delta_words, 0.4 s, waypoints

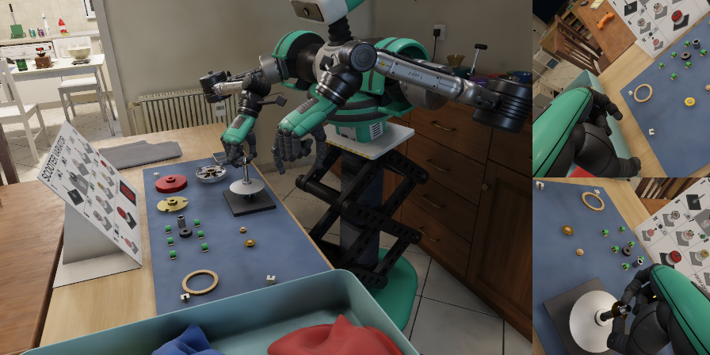R -89 446 1036, 6 100 2, -67 6 -74, 9, tips 17 30 107, 18 63 108, 6 44 68, -10 41 60, -21 40 55. L 44 314 714, 0 100 0, 98 0 21, 38, tips 15 -10 124, 15 -82 125, 6 -43 74, -10 -40 66, -21 -39 60. Base. Camera 572, -3 43 90, 100 6 0

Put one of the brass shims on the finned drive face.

R right 1 down 31 tipnear 4 tipright 5 close 9t500504498i500497499m500500500r500500500l501500500 L right 0 open 1t500500500i500500500m500499499r500500499l500500500 B500500500
